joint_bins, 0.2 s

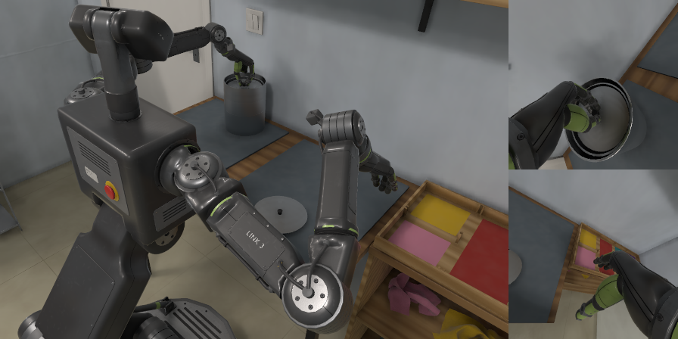R joints 112 105 -77 132 -97 92 -138, 312 -428 1070, 0 0 -100, 96 -29 0, 96, tips 15 -12 123, 21 106 124, 4 106 125, -13 107 122, -28 104 102. L joints 96 36 -90 53 96 -59 -6, 683 268 1001, 0 0 -100, -92 39 0, 6, tips 14 -37 124, 24 -57 125, 6 -59 125, -10 -43 56, -22 -42 51. Torso joints 380. Base. Camera -352 -688 1611, 61 53 -59, 66 -75 2

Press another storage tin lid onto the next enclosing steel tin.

128 128 128 128 128 128 128 255 128 128 128 128 128 128 128 128 128 128 128 128 128 128 128 126 129 128 129 127 130 128 0 128 128 128 128 128 128 128 128 128 128 128 128 128 128 128 128 128 128 128
